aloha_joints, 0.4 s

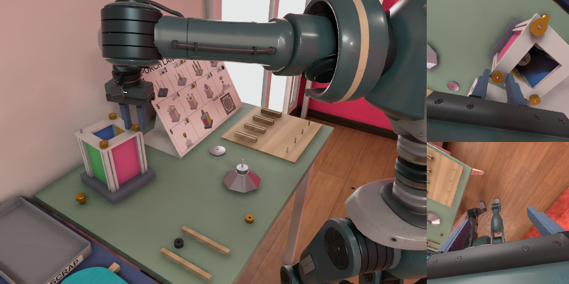R joints 92 52 -62 119 -73 115 -109, 357 -215 383, 0 0 -100, 0 -100 0, 110. L joints 41 102 -62 94 -82 70 148, 306 587 173, 0 0 -100, 43 90 0, 32. Torso joints 453. Base. Camera -458 493 614, 82 -12 -55, -15 -99 0
[0.723, 1.776, -1.075, 1.645, -1.430, 1.221, 2.582, 0.29, 1.612, 0.911, -1.075, 2.083, -1.269, 2.012, -1.895, 1.00, 0.453, 0.000, 0.000, 0.000]

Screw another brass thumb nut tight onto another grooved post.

[0.723, 1.777, -1.076, 1.648, -1.430, 1.221, 2.577, 0.11, 1.612, 0.912, -1.075, 2.083, -1.269, 2.012, -1.896, 1.00, 0.453, 0.000, 0.000, 0.000]
